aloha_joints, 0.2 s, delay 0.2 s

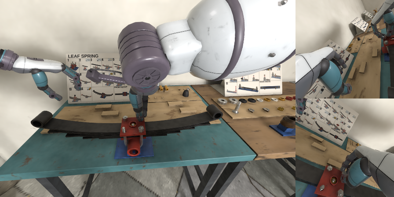R joints 155 34 -101 131 76 -87 105, 598 -4 124, -1 1 -100, 99 -14 -1, 6, tips 21 44 152, 33 72 154, 9 68 154. L joints -22 106 70 110 117 -46 -20, 718 298 168, 17 -20 -97, -63 73 -26, 57, tips 21 -19 153, 30 -97 155, 6 -96 155. Torso joints 266. Base. Head -4 31. Camera 271 -7 388, 85 -6 -52, -7 -100 0
[-0.384, 1.842, 1.217, 1.927, 2.033, -0.809, -0.342, 0.48, 0.021, -0.019, 0.153, 0.030, -0.097, 0.155, 0.006, -0.096, 0.155, 2.706, 0.592, -1.754, 2.289, 1.318, -1.525, 1.839, 0.05, 0.021, 0.044, 0.152, 0.033, 0.072, 0.154, 0.009, 0.068, 0.154, 0.266, 0.000, 0.000, 0.000, -0.070, 0.542]

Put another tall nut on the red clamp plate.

[-0.389, 1.843, 1.215, 1.926, 2.034, -0.804, -0.346, 0.48, 0.021, -0.019, 0.153, 0.030, -0.097, 0.155, 0.006, -0.096, 0.155, 2.723, 0.387, -1.797, 2.126, 1.595, -1.842, 2.507, 0.00, 0.022, 0.059, 0.148, 0.032, 0.065, 0.151, 0.008, 0.063, 0.151, 0.269, 0.000, 0.000, 0.000, -0.069, 0.542]
